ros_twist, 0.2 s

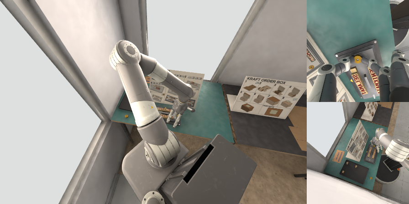R 191 -334 46, 0 0 -100, -22 98 0, 17, tips 0 -22 174, 30 106 172, 0 19 177, -30 95 176. Base. Head -42 54. Camera -6 108 829, 43 -40 -81, -68 -74 0

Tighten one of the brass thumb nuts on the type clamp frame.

twist: {linear: {x: 0.000, y: 0.000, z: 0.000}, angular: {x: 0.02, y: 0.02, z: -0.67}}
gripper: {position: 0.001}
thumb: {thumb_x: 0.000, thumb_y: 0.000, thumb_z: 0.000}
index: {index_x: 0.000, index_y: 0.000, index_z: 0.000}
middle: {middle_x: 0.000, middle_y: 0.000, middle_z: 0.000}
ring: {ring_x: 0.000, ring_y: 0.000, ring_z: 0.000}
cmd_vel: {linear: {x: 0.000, y: 0.000}, angular: {z: 0.00}}
head: {pan: 0.00, tilt: 0.00}
